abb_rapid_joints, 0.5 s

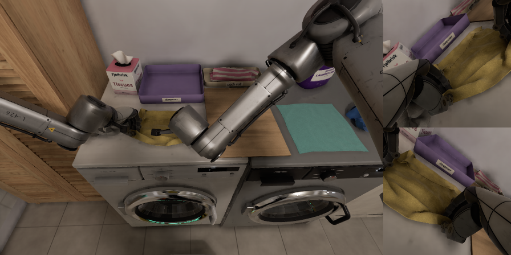R joints 99 28 -118 123 41 -72 139, 542 18 13, 0 0 -100, 100 -8 0, 4, tips 18 46 129, 24 64 132, 6 68 133, -11 70 132. L joints 94 66 -133 124 9 -38 113, 575 217 13, 1 0 -100, -96 27 -1, 5, tips 18 -46 129, 24 -65 132, 6 -69 133, -12 -70 131. Torso joints 704. Base. Head 0 49. Camera 133 1 550, 66 0 -75, 0 -100 0
T_ROB_R: MoveAbsJ [98.9,28.1,-118.3,123.3,40.8,-72.2,139.1], vmax, fine, tool0;
T_ROB_R: g_MoveTo 3.8;
T_ROB_R: Set_thumb [18.3,46.2,129.0];
T_ROB_R: Set_index [23.5,64.4,132.4];
T_ROB_R: Set_middle [6.5,67.9,132.6];
T_ROB_R: Set_ring [-11.4,69.8,131.7];
T_ROB_L: MoveAbsJ [94.0,65.8,-132.6,124.4,9.3,-38.3,113.3], vmax, fine, tool0;
T_ROB_L: g_MoveTo 4.8;
T_ROB_L: Set_thumb [18.2,-45.9,129.1];
T_ROB_L: Set_index [24.0,-65.3,132.5];
T_ROB_L: Set_middle [6.3,-68.5,132.7];
T_ROB_L: Set_ring [-11.6,-70.0,131.0];
Set_torso [704.5];
Set_base [0.0,0.0,0.0];
Set_head [0.0,48.8];

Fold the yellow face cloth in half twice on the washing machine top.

T_ROB_R: MoveAbsJ [98.5,27.9,-118.3,123.5,40.6,-72.4,139.3], vmax, fine, tool0;
T_ROB_R: g_MoveTo 0.0;
T_ROB_R: Set_thumb [17.4,50.3,128.7];
T_ROB_R: Set_index [23.5,59.7,132.6];
T_ROB_R: Set_middle [6.4,64.4,133.7];
T_ROB_R: Set_ring [-11.4,64.0,131.7];
T_ROB_L: MoveAbsJ [93.4,66.0,-132.5,124.6,9.0,-38.5,113.4], vmax, fine, tool0;
T_ROB_L: g_MoveTo 0.0;
T_ROB_L: Set_thumb [17.4,-50.9,128.4];
T_ROB_L: Set_index [24.0,-59.9,132.5];
T_ROB_L: Set_middle [6.2,-64.4,133.6];
T_ROB_L: Set_ring [-11.6,-64.6,131.0];
Set_base [0.0,-0.1,0.0];
